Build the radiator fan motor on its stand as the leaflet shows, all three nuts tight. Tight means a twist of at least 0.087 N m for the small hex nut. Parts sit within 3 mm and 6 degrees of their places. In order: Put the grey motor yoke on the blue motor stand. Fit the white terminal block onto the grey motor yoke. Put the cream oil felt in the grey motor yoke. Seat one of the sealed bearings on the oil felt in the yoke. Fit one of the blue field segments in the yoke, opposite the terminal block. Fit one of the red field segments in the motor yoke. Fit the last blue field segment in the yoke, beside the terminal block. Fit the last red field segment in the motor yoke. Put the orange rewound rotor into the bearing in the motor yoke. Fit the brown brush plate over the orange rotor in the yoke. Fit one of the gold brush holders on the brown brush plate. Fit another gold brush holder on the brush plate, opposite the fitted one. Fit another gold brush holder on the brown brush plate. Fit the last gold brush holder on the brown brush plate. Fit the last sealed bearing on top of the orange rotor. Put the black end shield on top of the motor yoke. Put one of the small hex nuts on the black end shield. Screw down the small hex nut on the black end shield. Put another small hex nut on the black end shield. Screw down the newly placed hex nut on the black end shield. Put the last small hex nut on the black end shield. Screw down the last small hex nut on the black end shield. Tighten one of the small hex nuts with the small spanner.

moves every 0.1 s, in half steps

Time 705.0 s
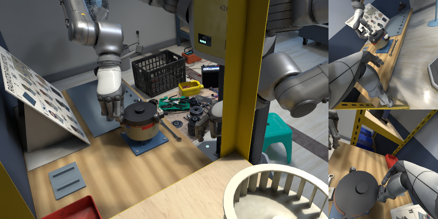C534 R463612409500600501496501400000t518538622i519562624m507546580r489544571e426530507 L535622391501600500598500478104t509510633i526388634m507388635r489457571e633531374

Rt500504500i500494500
Rt501506500i500499500
Rt500503499i500497498
Rt501506498i501495497m500500498r500500498
Rt501506497i502493497m500500496r500500497
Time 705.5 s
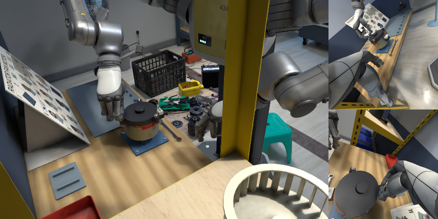C534 R463612409500600501496501400000t518541623i519560624m507547579r489544570e426530507 L535622391501600500598500478104t509510633i526388634m507388635r489457571e633531374

Rt501505498i501495498r500500497
Rt501504498m500500497r500500497
Rm500500497r500500497
Rr500501497
hold
hold
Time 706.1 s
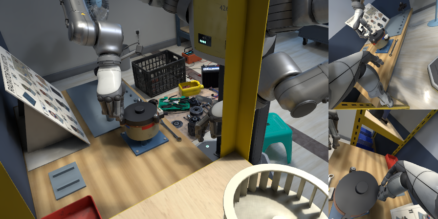C534 R463612409500600501496501400000t518541623i519560624m507547574r489545565e426530507 L536622391501600500598500478104t509510633i526388634m507388635r489457571e633531374

R499500504500512500500
R499500504500522500500
R501500504500526500500
R501498504500528500500
R499498504500530502500
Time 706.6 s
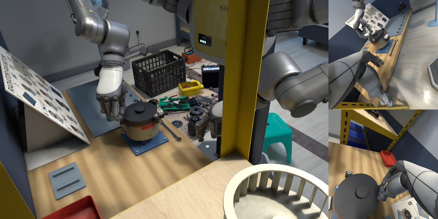C534 R463612409500600501477501403000t518541622i519560624m507547574r489545565e429526505 L536622391501600500598500478104t509510633i526388634m507388635r489457571e633531374

R499498504500530502500
R501500504500532500500
R503500505500532500500m500501500
R503500503500532502500t501505499e521488470
R503500503500532502500i501495498m500501499e523488467
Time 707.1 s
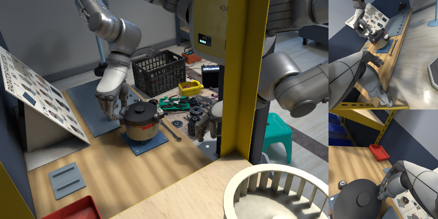C534 R462612409500600501449500414000t518542622i519559624m507547574r489545565e433523499 L535622391501600500598499478104t509510633i526388634m507388635r489457571e633531374

R503500503500532500500t501506498i501494497m500500498r500500499
R503500503500534500500i501493497m500500497r500501498
R503502503502534500500t501507498m500500497r500501497
R502502501502534500500m500500497
R502502501500534500500m500501498r500501498
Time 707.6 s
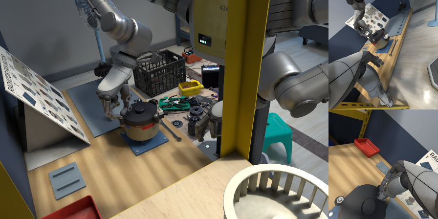C534 R462611410501600501424501435000t518542623i519559624m507548570r489546562e438521492 L536622391501600500598500478104t509510633i526388634m507388635r489457571e633531374

R502502501500536502500m500501498
R502502501500536502500
R502502501500534500500t501507497r500500499
R503502503502534500500t501507497i501493497
R503502503502536500500t501507497
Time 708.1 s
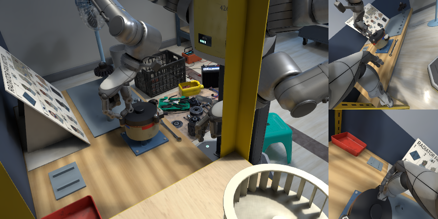C534 R462611410500600500407500463000t518542623i519558624m507549568r489547560e443521484 L536622391501600500598500478104t509510633i526388634m507388635r489457571e633531374

R502502501500536500500
R502502501500534500500
R503504503502534500500
R502504501500534500500t500506498
R502504501500534500500t500506498
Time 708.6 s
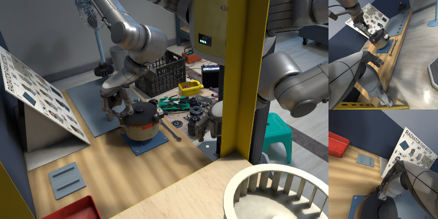C534 R462611410500600500400500496000t518543622i520557624m507549568r489547560e448523478 L536622391501600500598500478104t509510633i526388634m507388635r489457571e633531374

R502504501502532500500
R502504501501532498500
R500504502500532498500
R500504502500532500500
R502504501500530500500
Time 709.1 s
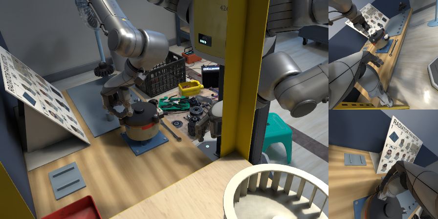C534 R462611410500600500404500527000t518543622i520556623m507549568r489547560e451526473 L536622391501600500598500478104t509510633i526388634m507388635r489457571e633531374

R502504501502530500500
R502504501501528498500e514514482
R500504502500528498500
R500504502500526500500
hold
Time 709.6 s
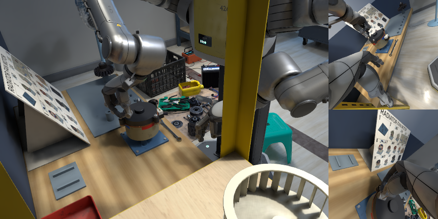C534 R463611410500600500414500552000t518543622i520556623m507549568r489547560e454529469 L536622391500600500598500478104t509510633i526388634m507388635r489457571e633531374

R500504502500504498500
R500504502
hold
R500498502500500500500
hold
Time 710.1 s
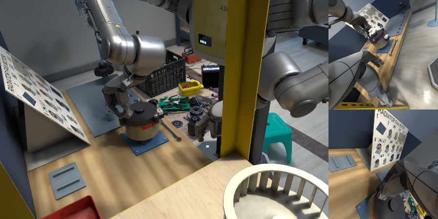C534 R463611410500600500416500554000t518543622i520557624m507549568r489547560e454529469 L536622391501600500598500478104t509510633i526388634m507388635r489457571e633531374

hold
hold
R501498504500500500500
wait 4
Rt500503499i500498499
Rt500499500i500501500
hold
Ri500501500
Rt500497500i500503500m500499502r500499502
Rt499494500i499506500m500499506r500499505
Rt499491500i499509500r500499506
Rt499494500m500500507r500499506
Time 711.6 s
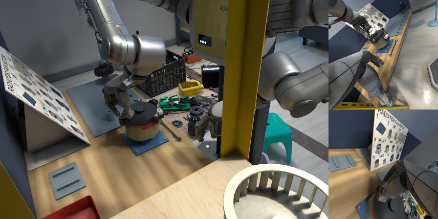C534 R463611410500600500416500554002t517537622i519563624m507548573r489545565e454529469 L536622391501600500598500478104t509510633i526388634m507388635r489457571e634531374

Rm500500506r500499505
Rm500499505r500498504
R499500502500492498500m500499503r500499503
R498504500501480498500m500500502
R499504502500474500500
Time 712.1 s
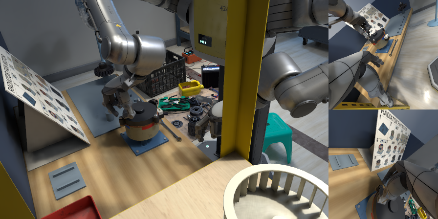C534 R463612410501600500412501547007t517534622i519567624m507547580r489544571e454529470 L536622391501600500598500478104t509510633i526388634m507388635r489457571e634531374

R500500502500472500500
R500498502500470500500
R501498504500470500500
R499496504500470500500
R499498504498470500500
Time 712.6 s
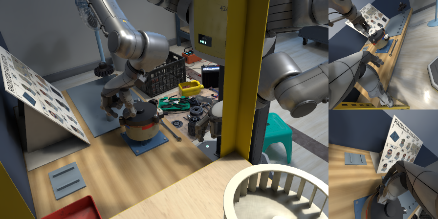C534 R463612410501600501402500521007t517534622i519567624m507547580r489544571e451525473 L536622391500600500598500478104t509510633i526388634m507388635r489457571e634531374

R499498504498468500500
R499496504500468500500
R501496504500468500500
R500498502500466500500
R500498502500466498500
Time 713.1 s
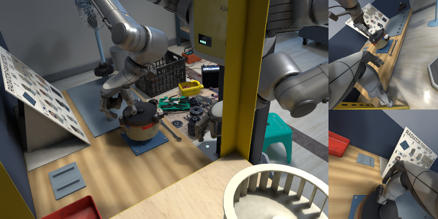C534 R462612410500600501401500490007t517534622i519567624m507547580r489544571e448523479 L536622391500600500598500478104t509510633i526388634m507388635r489457571e634531374

R499498502500466498500
R499498502498466500500
R499496504498466500500
R501496504500466500500
R499498502500464500500
